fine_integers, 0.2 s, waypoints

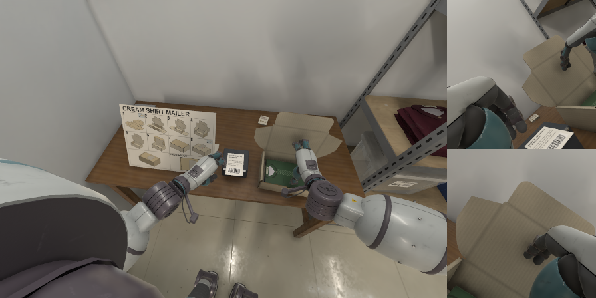R 565 -127 134, 48 8 -87, 86 14 49, 119, tips 22 -21 148, 30 136 149, 6 138 150. L 419 160 147, 55 -18 -82, -78 26 -57, 37, tips 21 -29 153, 30 -87 154, 6 -87 155. Base. Camera 101 24 756, 56 20 -80, 33 -94 0
56456,-12736,13397,17921,21042,5473,11900,2171,-2058,14827,3026,13625,14949,619,13758,15042,41860,16016,14743,-15746,21911,-6885,3716,2094,-2931,15337,2951,-8697,15441,586,-8676,15461,0,0,0

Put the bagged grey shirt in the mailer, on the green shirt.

56042,-12777,14195,17957,21119,5277,11900,2179,-2061,14828,3016,13694,14934,623,13727,15083,41833,16006,14668,-15666,21925,-6877,3738,2103,-2909,15339,2949,-8702,15438,588,-8682,15458,-2,-2,0
